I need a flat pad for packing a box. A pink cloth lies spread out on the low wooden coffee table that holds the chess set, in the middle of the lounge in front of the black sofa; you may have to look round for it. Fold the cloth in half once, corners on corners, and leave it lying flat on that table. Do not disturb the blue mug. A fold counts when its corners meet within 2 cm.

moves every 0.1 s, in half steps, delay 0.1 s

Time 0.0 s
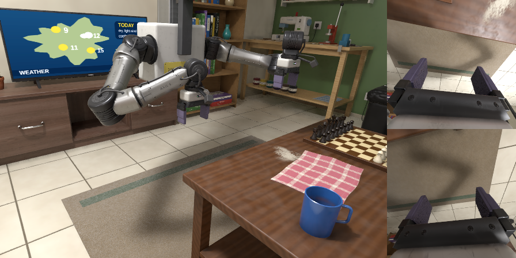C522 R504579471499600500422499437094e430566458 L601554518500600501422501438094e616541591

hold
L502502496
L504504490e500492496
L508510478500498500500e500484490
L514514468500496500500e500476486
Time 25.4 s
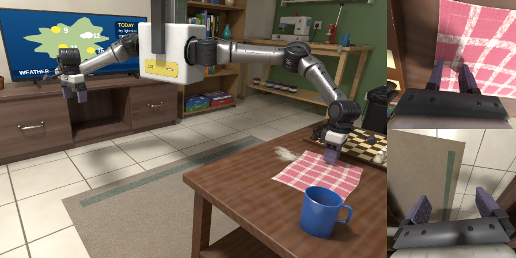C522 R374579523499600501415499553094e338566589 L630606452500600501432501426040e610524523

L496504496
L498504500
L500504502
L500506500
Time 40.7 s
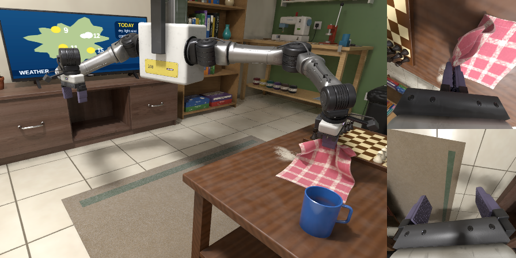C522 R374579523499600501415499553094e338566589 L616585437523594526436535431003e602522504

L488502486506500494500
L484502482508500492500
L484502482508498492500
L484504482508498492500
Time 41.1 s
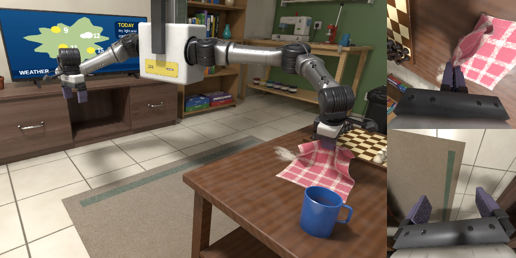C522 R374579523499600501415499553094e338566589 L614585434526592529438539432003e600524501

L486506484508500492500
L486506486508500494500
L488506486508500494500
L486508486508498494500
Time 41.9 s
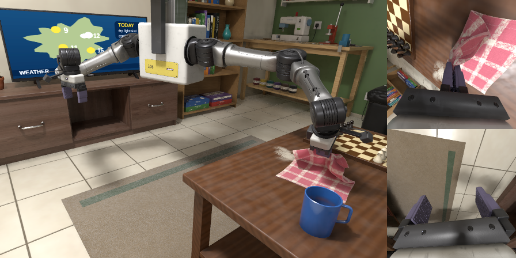C522 R374579523499600501415499553094e338566589 L608588428535585540443553437003e592529489

L486520486508498494500
L490520488506500494500
L490518490506500494500
L492516492506500496500
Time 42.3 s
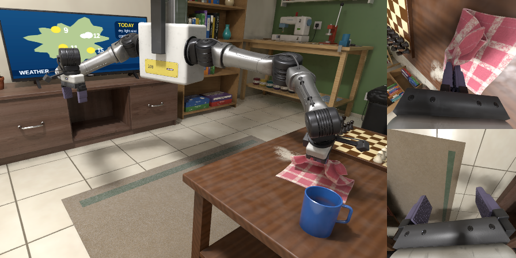C522 R374579523499600501415499553094e338566589 L605592425538581545447559439003e587532483

L492516492504500496500
L494518492504500496500
L494518492504500496500
L496518494504500496500
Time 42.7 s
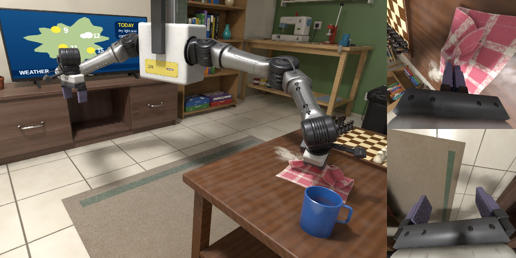C522 R374579523499600501415499553094e338566589 L603596423540578547448562441003e583535480

L494516496504500496500
L496516496504500496500
L498514496504500496500
L498514498
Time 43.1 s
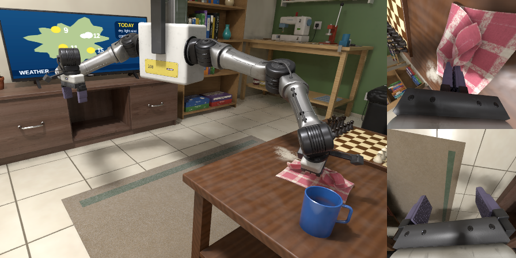C522 R374579523499600501415499553094e338566589 L602599422542576550450565443003e580538477

L498512498502500498500
L498512498502500498500
L500510498504500498500
L500510500
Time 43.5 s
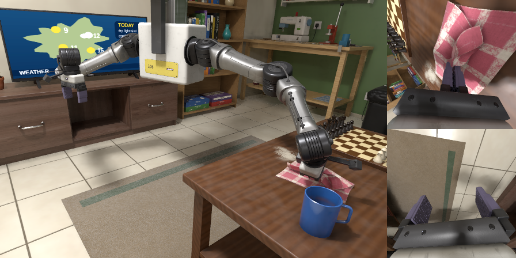C522 R374579523499600501415499553094e338566589 L602602422544574551452567444003e577540475

L500510500
hold
hold
hold
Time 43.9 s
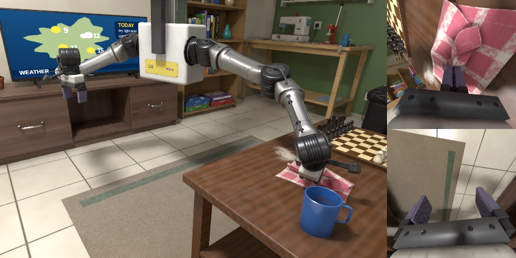C522 R374579523499600501415499553094e338566589 L602604422544573552452568445003e576541474

L500500498500500500514
L500500498500500500511
hold
hold
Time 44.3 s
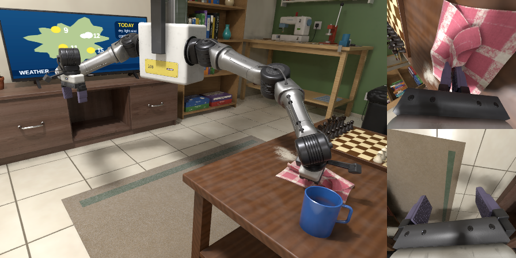C522 R374579523499600501415499553094e338566589 L602604421544573552452568445012e575541474

hold
hold
hold
hold
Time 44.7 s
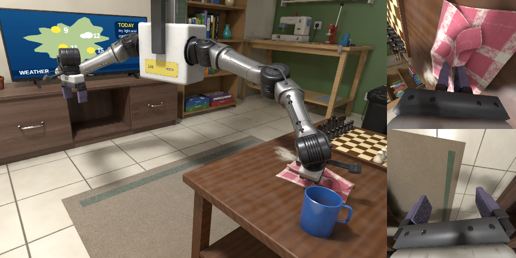C522 R374579523499600501415499553094e338566589 L602604421544573552452568445014e575541474

L500498502500500500514
hold
L504494504500500500528
L506492506
L508490510500500500540
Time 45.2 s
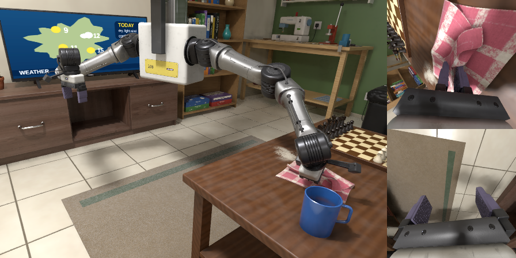C522 R374579523499600501415499553094e338566589 L602603422544573552452568445014e576541474

L508490510500500500536
L510488510500498500533
L508488510
L506490508
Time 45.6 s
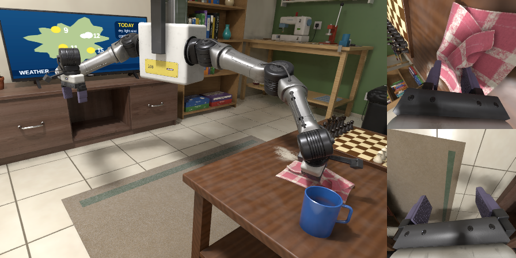C522 R374579523499600501415499553094e338566589 L604601424544573552452568445047e579539477

L506492506
L502494504
hold
L500500500
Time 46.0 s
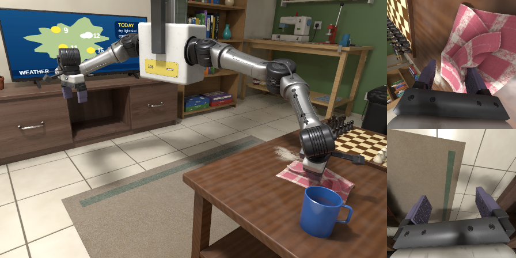C522 R374579523499600501415499553094e338566589 L605599425544573552452568445062e581537478

hold
hold
L492496490
L484494480
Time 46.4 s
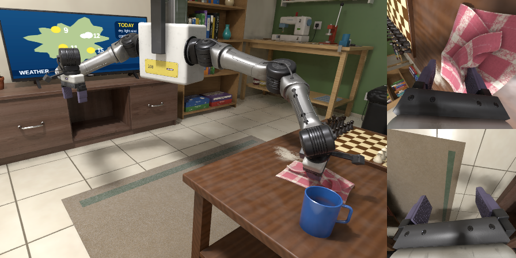C522 R374579523499600501415499553094e338566589 L605599425544573552452568445062e581537478

L480490478
L484486484
L492480494496500502500
L496474500494500506505
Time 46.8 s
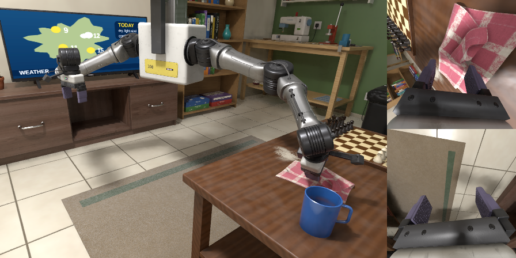C522 R373579522499600501415499553094e338566589 L601597421544573552452568444062e578538475

L498466504488500510500
L496464504484500514508
L492464504480500516500
L490468506480500516507
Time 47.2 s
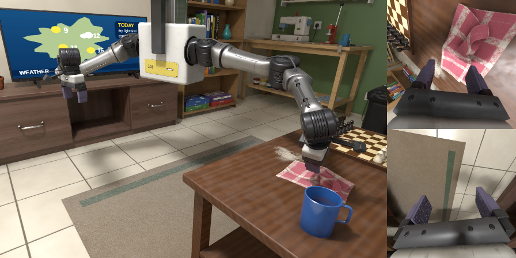C522 R374579523499600501415499553094e338566589 L601590422537581545447558438070e584533480

L490474508482500516500
L490480510484500514504
L488482512482500514500
L488482514482500514504
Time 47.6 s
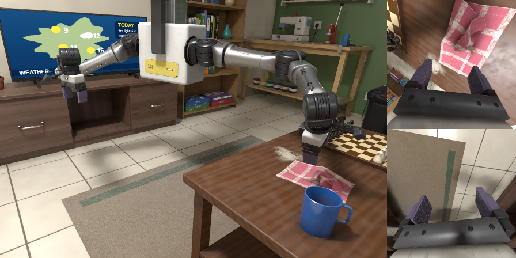C522 R374579523499600501415499553094e338566589 L598585424528590533441544432077e591529488

L488482518482500516500
L486484520484500516504
Re500500500 L484484522482500516500e530490550
L482486524482500516504
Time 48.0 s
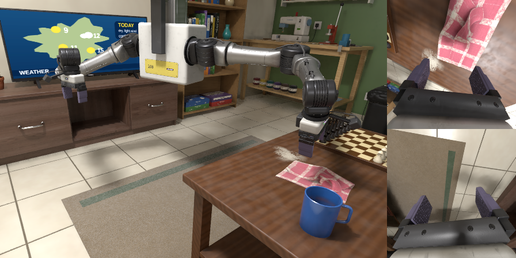C522 R374579523499600501415499553094e338566589 L596581428518596521437528427085e598524497

L482490528482500516500
L482492530482500516505
L480494532480500518500
L482496530482500516500
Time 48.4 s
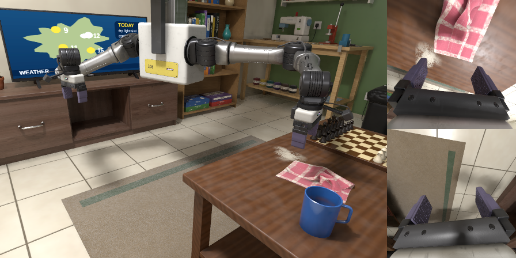C522 R374579523499600501415499553094e338566589 L592579434507600508435510425094e604522508

L488498520490500510500
L494498508496500504500
hold
hold
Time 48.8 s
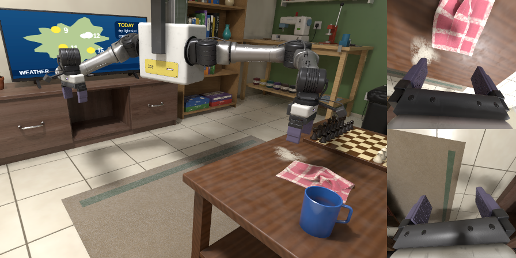C522 R374579523499600501415499553094e338566589 L590578437501600501434501425094e607521516

hold
hold
L506504498498502504496
L510506492494502508490
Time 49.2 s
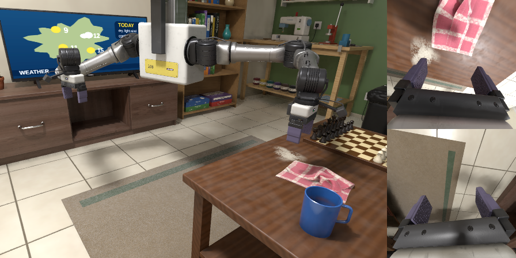C522 R374579523499600501415499553094e338566589 L590578437500600501434501425094e607521516

L516508490490504510500
L520510488488504512482
L524512486484506516500
L526512484482508518489
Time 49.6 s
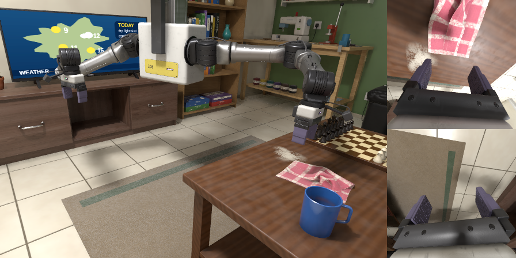C522 R374579523499600501415499553094e338566589 L593580435492599494433490427076e608521518

L530512482482508520500
L532512480480508522491
L534514478478508524500
L534514478478510524491
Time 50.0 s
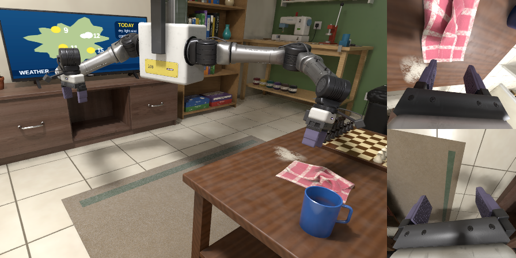C522 R374579523499600501415499553094e338566589 L600583431476595481431469434059e609524520

L534516478478510522500
L534514478478508522493
L532514480478508522500
L528514482480508520495
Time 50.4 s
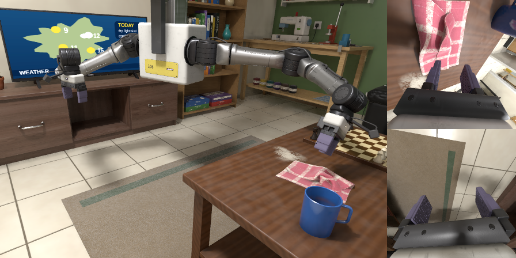C522 R374579523499600501415499553094e338566589 L607586426458586469435448445043e608528519

L524516486484508518500
L520518488486506516500
L514518490488504512500
L510518494492502508500
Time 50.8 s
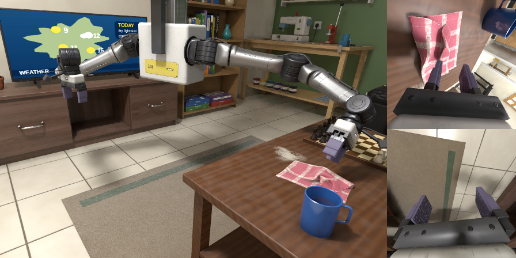C522 R374579523499600501415499553094e338566589 L612590423446575462440434455038e606533514

L504516496494502504500
L502518500496502502497
L500520500498500502500
L500520500498500502497
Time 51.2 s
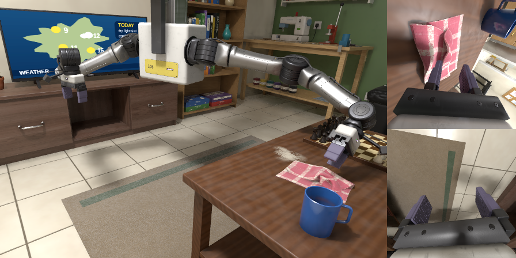C522 R374579523499600501415499553094e338566589 L613593423443572460441431459038e605536511

L498520498498500502500e496518496
L498522498498500502500e496522494
L496524498e496520492
L496522498e496514492
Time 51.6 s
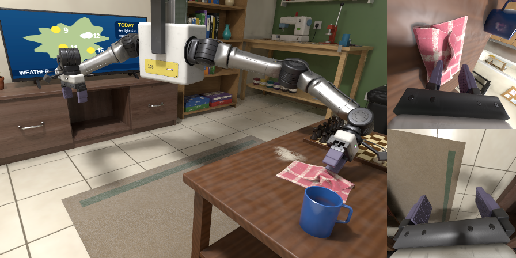C522 R374579523499600501415499553094e338566589 L612598422442570459443429460035e604539510

L498514498500502500500
hold
L500500500500500500500
hold
